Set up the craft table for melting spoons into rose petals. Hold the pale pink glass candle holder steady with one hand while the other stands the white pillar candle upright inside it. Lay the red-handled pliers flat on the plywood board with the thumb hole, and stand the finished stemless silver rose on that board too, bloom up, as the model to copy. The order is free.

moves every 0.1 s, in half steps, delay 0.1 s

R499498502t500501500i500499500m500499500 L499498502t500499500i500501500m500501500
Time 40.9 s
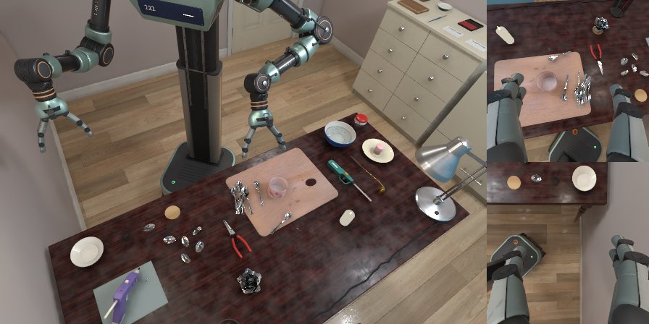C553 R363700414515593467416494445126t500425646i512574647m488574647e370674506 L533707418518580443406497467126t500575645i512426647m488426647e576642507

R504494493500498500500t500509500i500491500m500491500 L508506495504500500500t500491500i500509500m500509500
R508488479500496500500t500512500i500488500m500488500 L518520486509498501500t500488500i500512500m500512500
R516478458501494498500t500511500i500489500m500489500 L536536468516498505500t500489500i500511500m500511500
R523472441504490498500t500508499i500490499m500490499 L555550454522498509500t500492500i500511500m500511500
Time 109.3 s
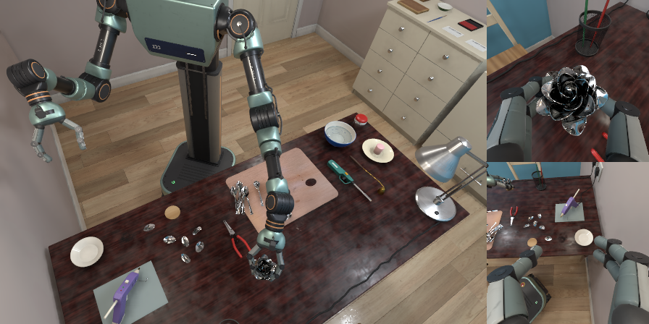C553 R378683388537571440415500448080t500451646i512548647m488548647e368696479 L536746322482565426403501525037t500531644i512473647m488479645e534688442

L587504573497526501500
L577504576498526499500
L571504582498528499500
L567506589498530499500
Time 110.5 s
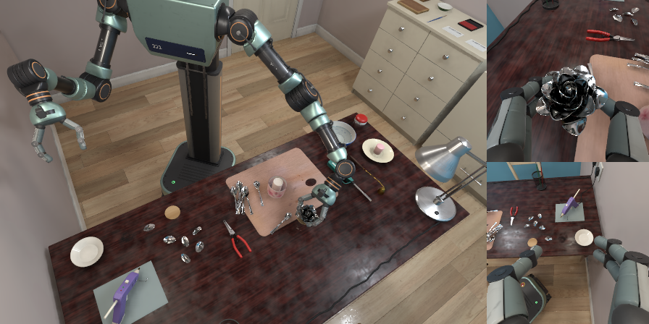C553 R378683388537571440415500448080t500451646i512548647m488548647e368696479 L576751376444563446434505575037t500531644i512473647m488479645e568681467

L514506610498528499500
L502504607498526499500
L488504606498524499500
L476502598499520502500t500494499
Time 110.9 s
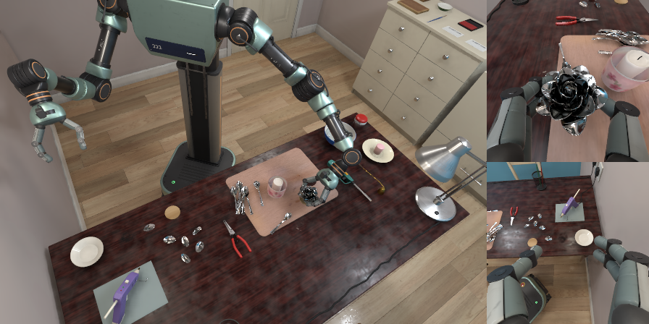C553 R378683388537571440415500448080t500451646i512548647m488548647e368696479 L580753399435563457450507586037t500531644i512473647m488479645e575678479

L470510590499518502500
L472518579500516500500
L483530550500510500500
L492540524500506500500
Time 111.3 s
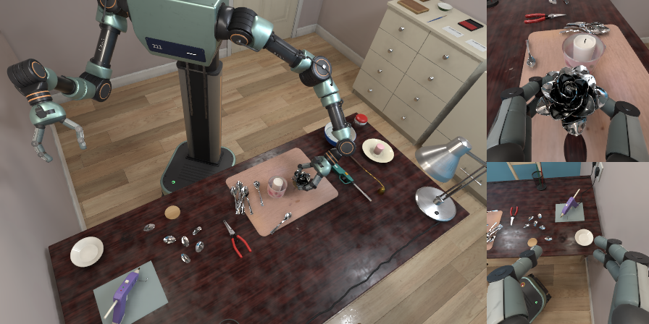C553 R378683388537571440415500448080t500451646i512548647m488548647e368696479 L575756418430562466462508592037t500531644i512473647m488480645e581671490

L497538505
L496528502
L498514503
hold
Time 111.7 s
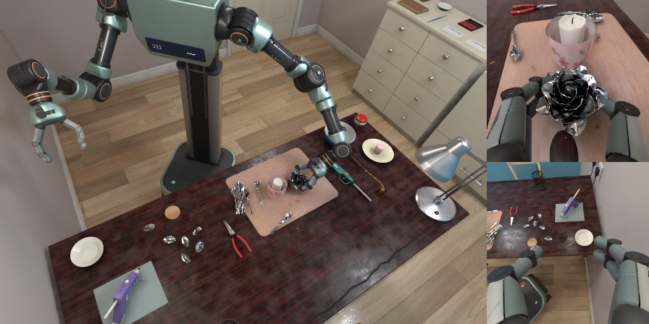C553 R378683388537571440415500448080t500451646i512548647m488548647e368696479 L574764421429562468464508593037t500531644i512473647m488480645e576679489

Lt500494500i500512496
hold
Lt500495500i500510497m500504500
L499500502t500498500i500504499m500502500
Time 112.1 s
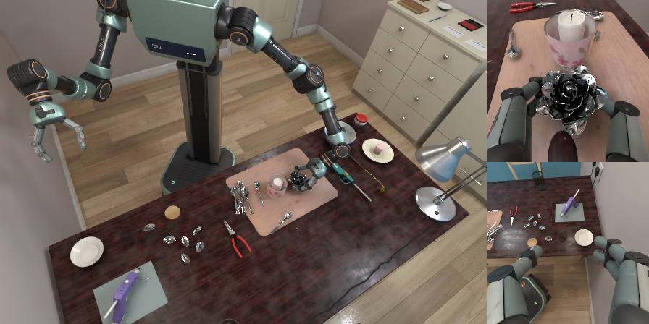C553 R378683388537571440415500448080t500451646i512548647m488548647e368696479 L574765421429562468464508593037t500531645i512473647m488480645e575679489

Lt500501500i500499500m500499500
Lt500502500i500498500m500498500
Lt500504500i500497500m500497500
Lt500505500i500497499m500495500
Lt500513500i500488499m500481501
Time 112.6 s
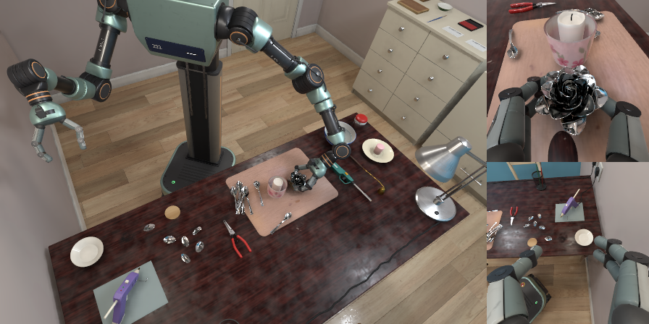C553 R378683388537571440415500448080t500451646i512548647m488548647e368696479 L574765421429562468464508593042t500533644i512470647m488479645e575680488

Lt500523500i500477498m500468501
L499500502t500520501i500477499m500464500
Lt500509501i500488500m500477500
Li500498501m500498501
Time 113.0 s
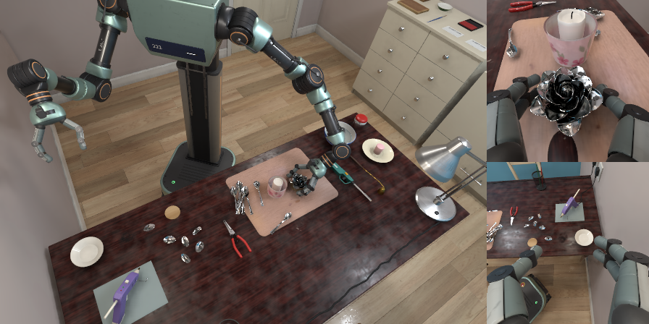C553 R379683388537571440415500448080t500451646i512548647m488548647e368696479 L574765421429562468464508593090t500554645i512448646m488446646e575680488

Lt500503502i500497502m500501502
Lt500511502i500488502m500493502
Lt500516501i500482500m500483500
Lt500514499m500487500
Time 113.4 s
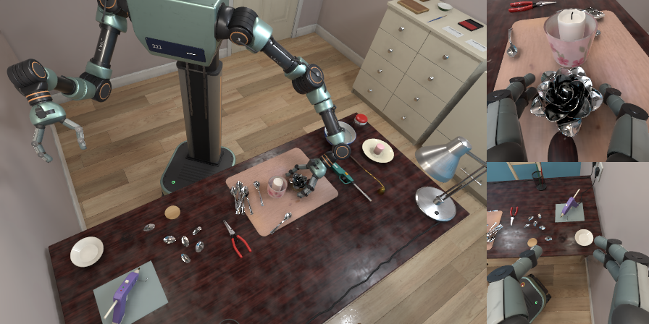C553 R378683388537571440415500448080t500451646i512548647m488548647e368696479 L574765421429562468464507593105t500562647i512439648m488440648e575680488

Li500490499m500490499
Lt500506498i500495499
Lt500504499
hold
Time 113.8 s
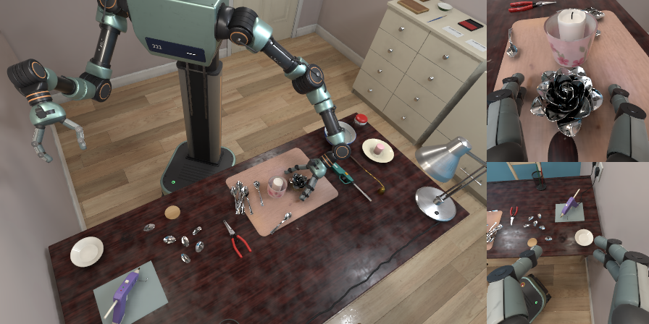C553 R378683388537571440415500448080t500451646i512548647m488548647e368696479 L574765421429562468464507593126t500574646i512427647m488426647e575680488

L504492505t500498500m500501500
L515478510t500494502i500503501m500504501
L530462516t500497500i500502500m500502500
L543450522t500496501i500504501m500503501
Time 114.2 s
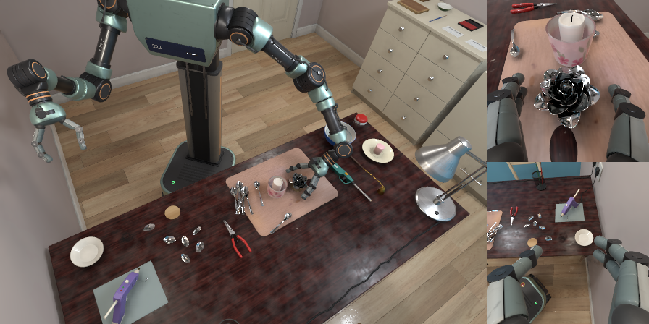C553 R378683388537571440415500448080t500451646i512548647m488548647e368696479 L575763421429562468464507593126t500573646i512427647m488428647e576678489

L550440522t500501499i500500499m500500499
L551434513498502499500t500493499i500508499m500508499
L541434490497508493500t500490499i500510499m500510499
L523440451497516489500t500490499i500511499m500510499
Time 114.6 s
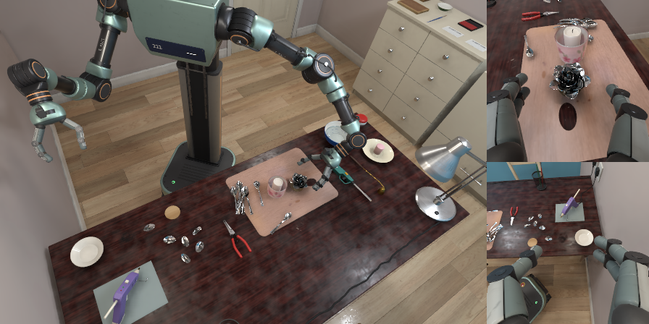C553 R378683388537571440415500448080t500451646i512548647m488548647e368696479 L587750425429563468466509593116t500567646i512434647m488434647e582668489

L506446422497520486500t500493500i500511500m500511500
L495456414496520483500t500494500i500512500m500512500
L489466423496520483500t500495500i500513500m500512500
L479470423494522482500t500494500i500512497m500512498
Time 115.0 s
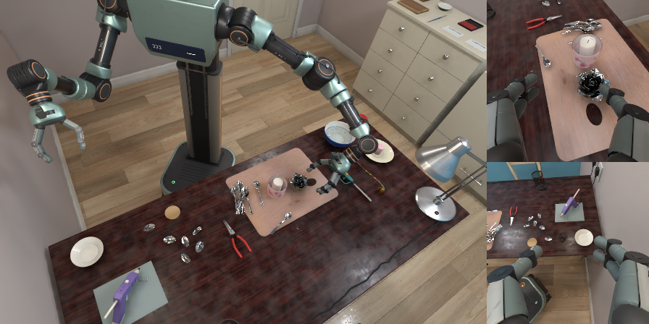C553 R378683388537571440415500448080t500451646i512548647m488548647e368696479 L588741409432570476480513597091t500557646i512448647m488448647e581666479

L465472419494526480500t500493500i500512491m500512492
L454478419494530475500t500492500i500514485m500513487
L445484421494530475500t500491498i500512488m500512487
L441490428494530475500t500491493i500504493m500503493
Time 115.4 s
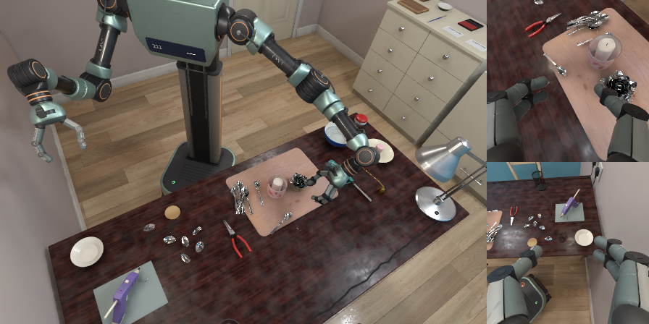C553 R379683388537571440415500448080t500451646i512548647m488548647e368696479 L583736394438577485499518598069t500550646i512464638m488463639e574670466

L440492434494530475500t500491490i500503497m500503496
L436494436494530475500t500489487m500502498
L432498439494530475500t500490494i500503499m500501499
L430500442494530475500t500497502i500504499m500503498
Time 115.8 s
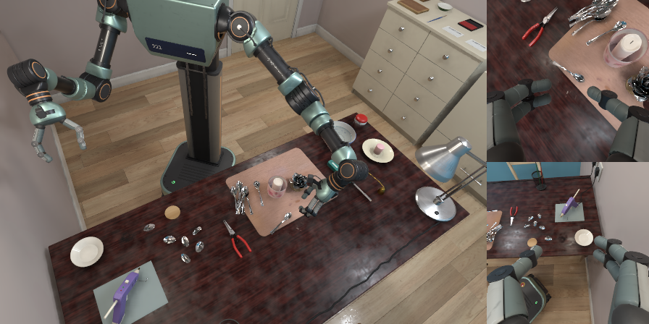C553 R378683388537571440415500448080t500451646i512548647m488548647e368696479 L569736378452588495527520594048t500535634i512471630m488470631e564674454

L428504446494530475500t500502502i500500501m500501500
L425508451493530477500t500500495i500499500m500501500
L420512455493530477500t500497494
L412516459494530475500t500500498
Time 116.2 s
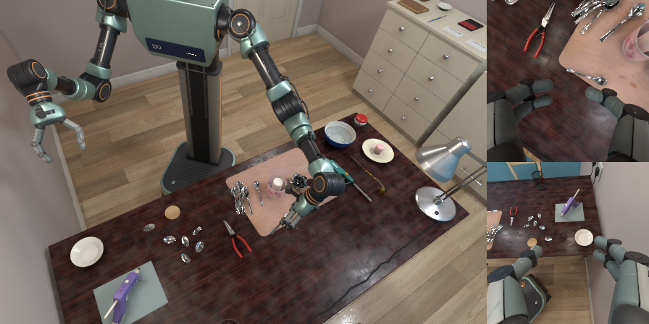C553 R378683388537571440415500448080t500451646i512548647m488548647e368696479 L554738366467594500550517585045t500533632i512472630m488471630e551677443

L407520463494530475500t500499500i500502499m500503499
L403526470494530475500t500498499i500500501m500501500
L399532477493530477500t500499499i500501500m500501500
L398538486495528478500t500497498i500503499m500503499
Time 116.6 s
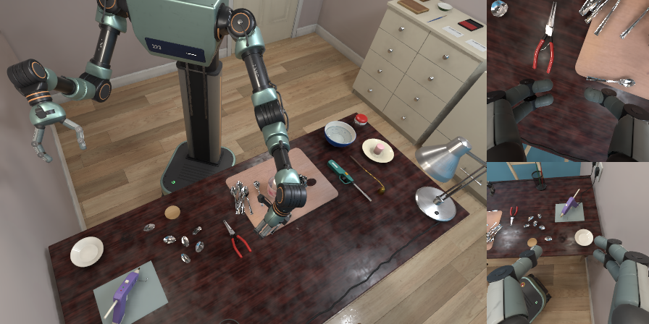C553 R378683388537571440415500448080t500451646i512548647m488548647e368696479 L535743358485599502570509571042t500531630i512472630m488472630e536681437

L400538494496526481500t500499499i500499500m500499500
L419532501496520483500
L440526505496514488500t500500501
L466514505497508493500
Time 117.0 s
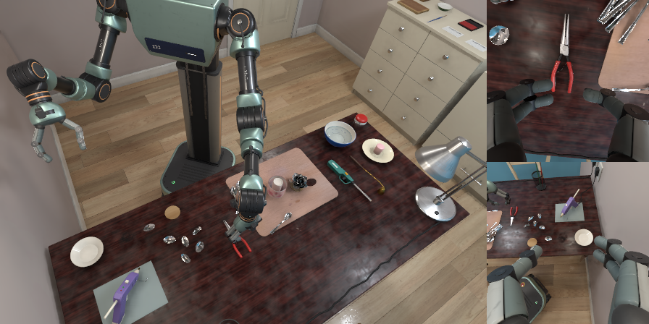C553 R378683388537571440415500448080t500451646i512548647m488548647e368696479 L516751356498600501582501558041t500530629i512472630m488472630e520687436

L488506504
hold
hold
hold
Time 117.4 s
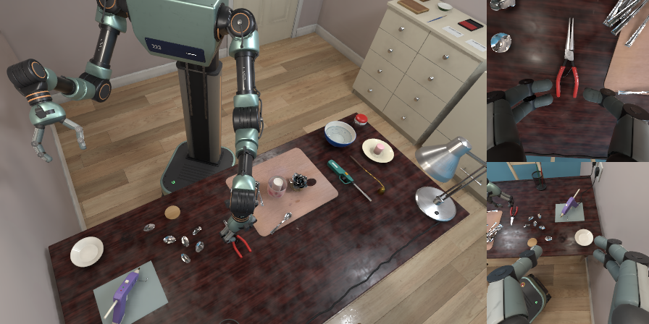C553 R378683388537571440415500448080t500451646i512548647m488548647e368696479 L513753357500600500583500556041t500530630i512471630m488471630e516688437

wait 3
L501498503
hold
hold
L501500503
L496512510
L490524515
L486538522500502500500
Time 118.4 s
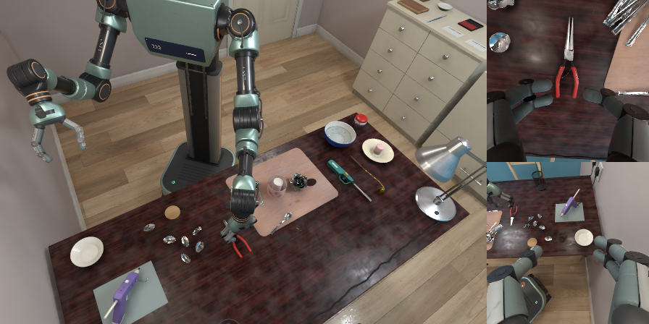C553 R378683388537571440415500448080t500451646i512548647m488548647e368696479 L513754357500600500583500556041t500530630i512471630m488471630e516689437

L485544524
L488544523
L493538515
L496532510
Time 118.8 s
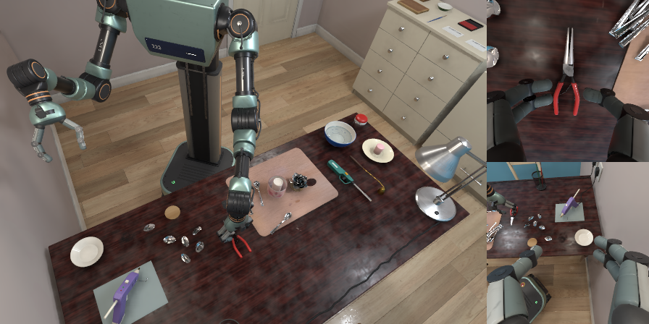C553 R378683388537571440415500448080t500451646i512548647m488548647e368696479 L510763361500600500584500555041t500530630i512471630m488471630e515692440

L499528506
L498522503
L500520504
L501510503
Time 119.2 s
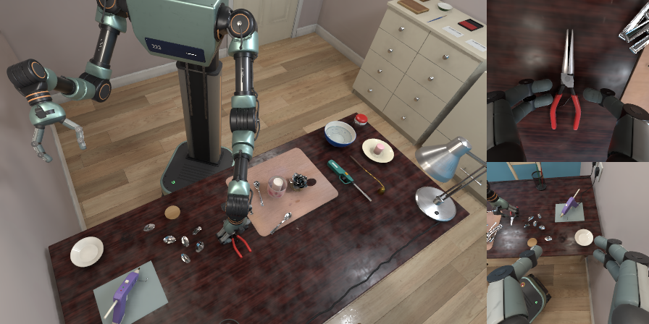C553 R378683388537571440415500448080t500451646i512548647m488548647e368696479 L510770362500600500584500555041t500530630i512471630m488471630e514692440

hold
L501500503
Lt500501500
Lt500495500i500504501m500504501
hold
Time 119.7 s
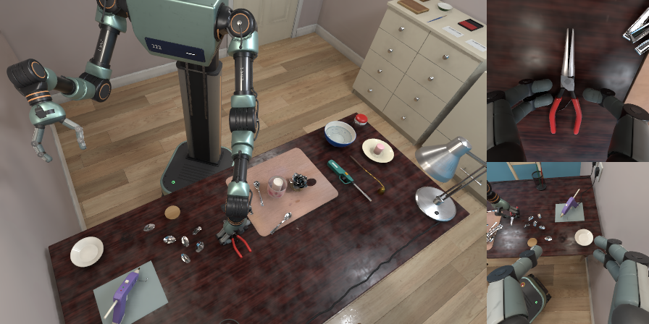C553 R378683388537571440415500448080t500451646i512548647m488548647e368696479 L510771362500600500584500555041t500530629i512471630m488471630e513692439

Li500505500m500505500
Lt500497500i500505500m500505500
Li500505500m500505500
Lt500498500i500505500m500499500
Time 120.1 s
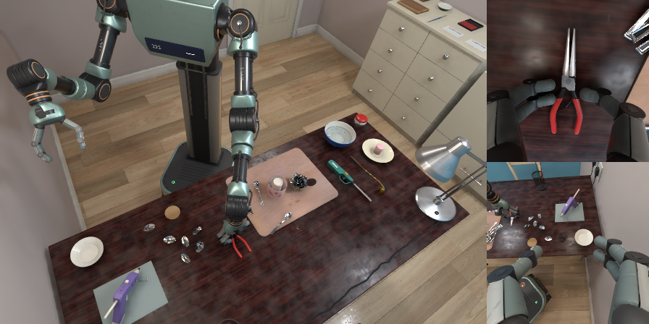C553 R378683388537571440415501448080t500451646i512548647m488548647e368696479 L510771362500600500584500555032t500525629i512476630m488476630e513692439

Lt500498500i500505500m500498500
Lt500497500i500505500
Lt500497500i500505500
Lt500496500i500505500
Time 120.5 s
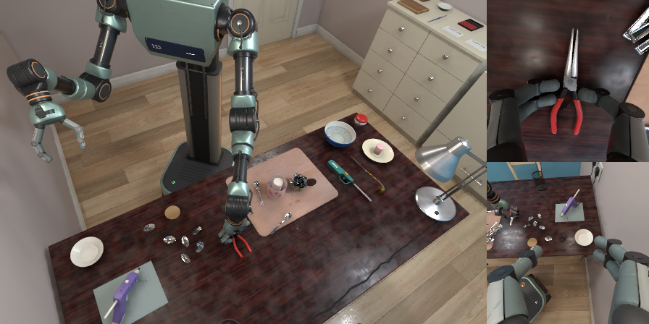C553 R378683388537571440415500448080t500451646i512548647m488548647e368696479 L510771362500600500584500555026t500522629i512482630m488476630e513692439

Li500505500
Lt500502500i500504500
Lt500500499i500501500m500501500
Lt500495497i500504498m500505498
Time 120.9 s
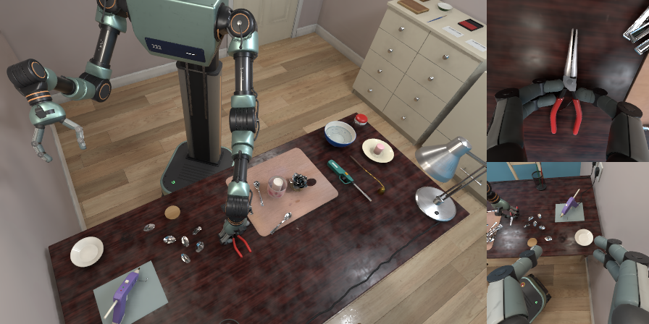C553 R378683388537571440415500448080t500451646i512548647m488548647e368696479 L510771362500600500584500555022t500520629i512486630m488476630e513692439

L501498503t500489495i500507496m500509497
L501488503t500488495i500508496m500509497
L501478503i500509496m500509497
L501474503t500493497i500507497m500506498
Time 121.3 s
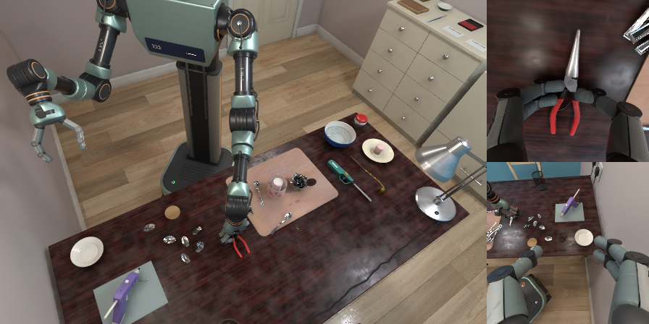C553 R378683388537571440415500448080t500451646i512548647m488548647e368696479 L510771362500600500584500555017t500518628i512488629m488479629e513692440

L501474503
L501482503m500507498
Lt500491495i500508496m500508497
L499496502t500490495i500509496m500509497
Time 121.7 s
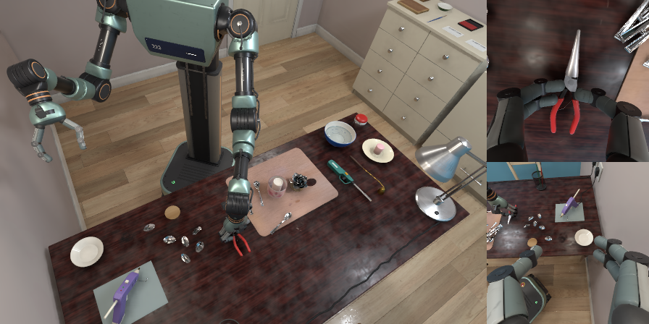C553 R378683388537571440415500448080t500451646i512548647m488548647e368696479 L510767362500600500584500555017t500518629i512488630m488479630e514693441

L499496502t500489494i500509495m500509496
Lt500488494i500511495m500510496
hold
R501494503 L501492503
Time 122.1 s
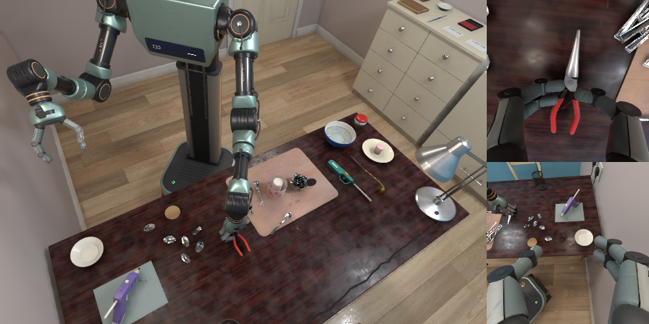C553 R378683388537571440415500448080t500451646i512548647m488548647e368696479 L510767362500600500584500555017t500517629i512488630m488479630e514693441

R501484503e502486501 L501480503e498480496
R499468502e502468501 L501466503e498462496
R498452503e500456500 L499450502e498452496
R500442504e499452494 L498442503e498454499
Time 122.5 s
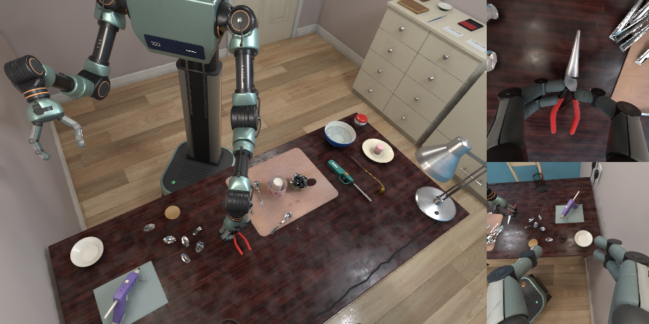C553 R378680388537571440415500448080t500451646i512548647m488548647e368693479 L510763362500600500584500555017t500518629i512488631m488479630e515690441

R500444504e501452494 L500444504e499456497
R501454503e501456498 L501454503e498454496
R499458502e503460499 L501458503e498454496
R499458502e503458499 L499456502e498454496
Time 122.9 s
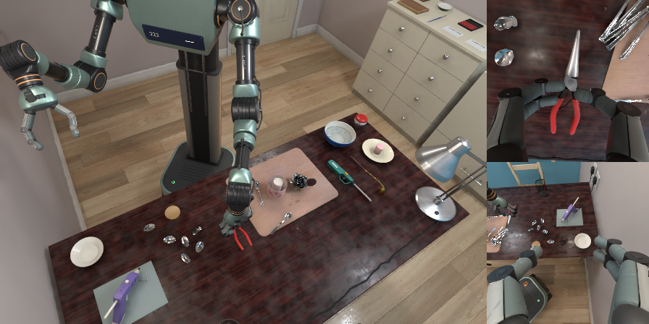C553 R378668388537571440415500448080t500451646i512548647m488548647e368683478 L510751362500600500584500555017t500518629i512488631m488479630e515681441

R499458502e503458499 L500456504e498454496
R501458503e502458501 L501456503e496452495
R501466503e504464505 L501466503e495452492
R501480503e504478505 L501480503e495466492
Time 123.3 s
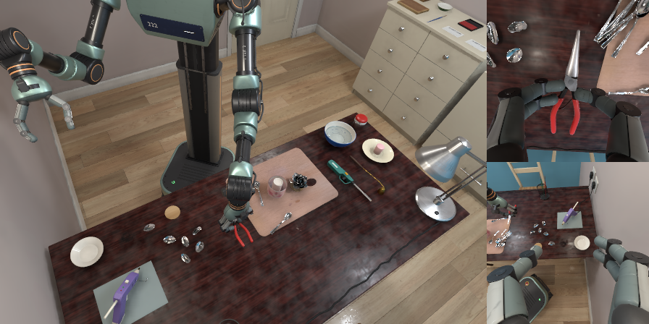C553 R378660388537571440415500448080t500451646i512548647m488548647e368674479 L510744362500600500584500555017t500518629i512488631m488479630e515672441

L499490502
hold
hold
hold
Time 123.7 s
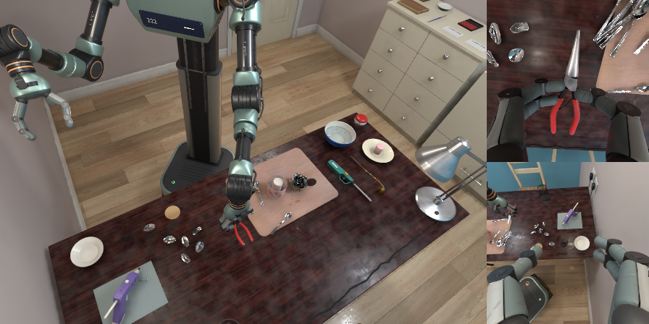C553 R378658388537571440415500448080t500451646i512548647m488548647e368671479 L510742362500600500584500555017t500518629i512488631m488479630e514668441

L493492522500494500500
L486490545500486500500
L479488572500478500500
L477486589498470499500
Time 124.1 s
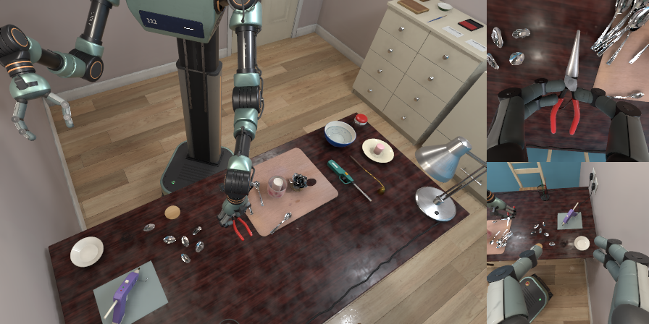C553 R378658388537571440415501448080t500451646i512548647m488548647e368671479 L508741368500600500580500560017t500517629i512488631m488479630e515672445

L482488597500464500500
L488492599500462500500
L497494588500462500500
L505498586502462501500
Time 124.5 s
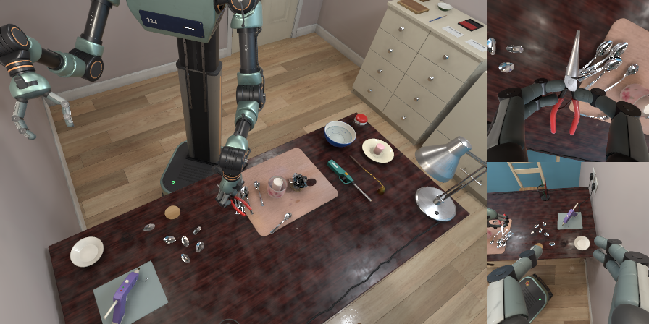C553 R378658388537571440415500448080t500451646i512548647m488548647e368671479 L504739388500600499561501579017t500517629i512488631m488479630e519683464

L513500581502462501500
R501498503 L519502580500462500500
L524504579500462500500
L528506576502464501500
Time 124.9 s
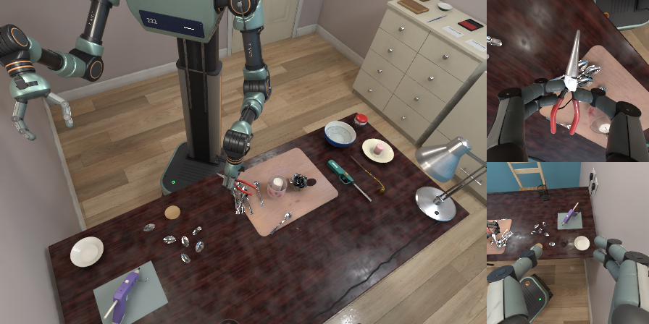C553 R378658388537571440415501448080t500451646i512548647m488548647e368671479 L507739405500600499537501593017t500517629i512488631m488479630e526687480

L532508574502462501500
L537510570500462500500i500511493m500511495
L540510568500462500500
L544512570500462500500
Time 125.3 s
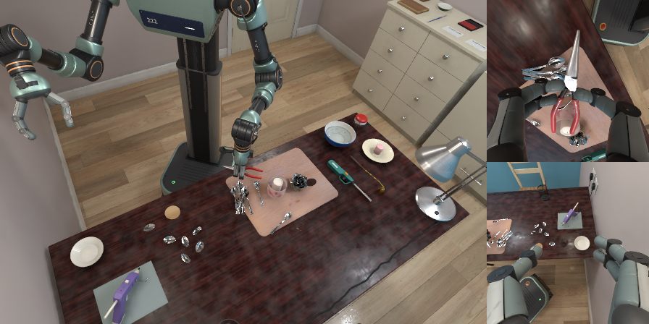C553 R378658388537571440415501448080t500451646i512548647m488548647e368671479 L514742420500600499511501599017t500518629i512488631m488479630e538685494

L548512567500462500500
L550514564500462500500
L559518560500462500500
L565520555502464501500
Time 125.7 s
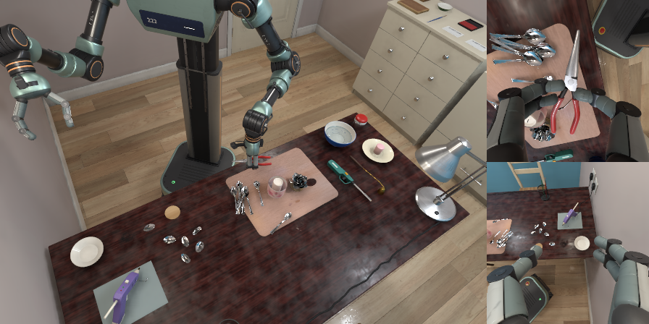C553 R378658388537571440415500448080t500451646i512548647m488548647e368671479 L524745433500600499483501598017t500518629i512488631m488479630e554676505

L579526547502464501500
L590530537500464500500
L592536529500468500500
L585540522500472500500
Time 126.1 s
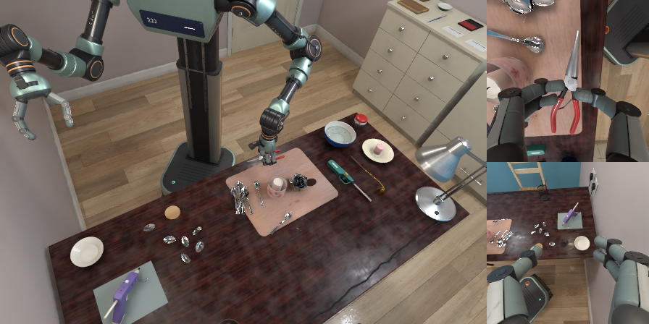C553 R378658388537571440415500448080t500451646i512548647m488548647e368671479 L542751442500600500458500591017t500518629i512488631m488479630e571660507

L557546514500482500500
L528552508498490499500
L510552504
L501548503
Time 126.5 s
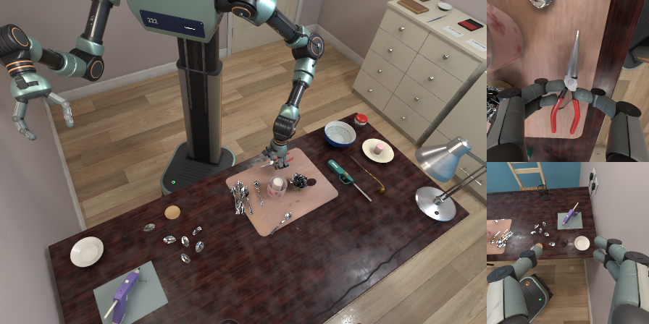C553 R379658388537571440415500448080t500451646i512548647m488548647e368671479 L552762445500600500447500585017t500518629i512488631m488479630e573658508

L499536502
L499524502
L499510502
hold
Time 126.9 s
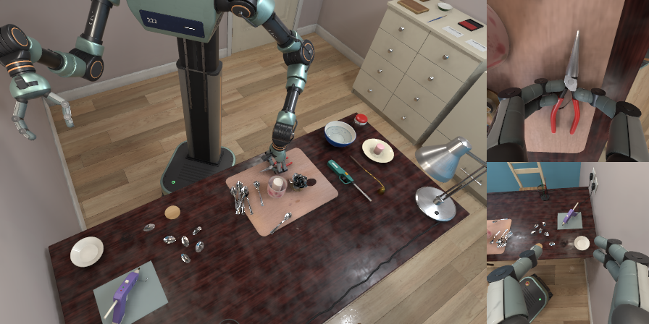C553 R378658388537571440415500448080t500451646i512548647m488548647e368671479 L553770444500600500447500585017t500518629i512488631m488479630e566666509

hold
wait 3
L497498501
hold
hold
